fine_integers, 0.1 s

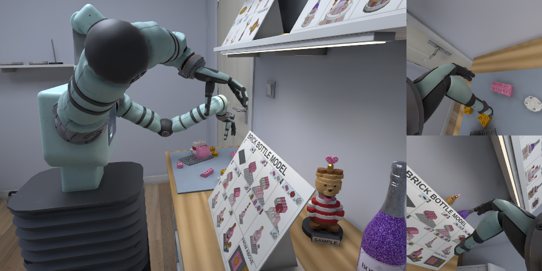R 413 -265 383, 16 -27 -95, 93 -27 24, 81, tips 13 -10 103, 18 89 104, 3 89 105. L 608 305 127, -1 -1 -100, -71 -70 1, 78, tips 13 6 105, 18 -85 105, 3 -85 105. Base. Camera 228 -883 504, 19 94 -29, 98 -20 -2
41299,-26537,38311,22767,16659,-464,8060,1266,-1027,10333,1781,8898,10428,342,8947,10526,60783,30523,12661,28900,-12088,-78,7773,1301,560,10474,1753,-8478,10510,337,-8468,10548,0,0,0

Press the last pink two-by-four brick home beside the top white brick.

41299,-26549,38303,22764,16659,-453,8060,1259,-1023,10334,1784,8896,10429,338,8944,10527,61843,30300,12198,29752,-10069,-64,7771,1305,565,10488,1727,-8464,10550,339,-8487,10547,1,4,-1
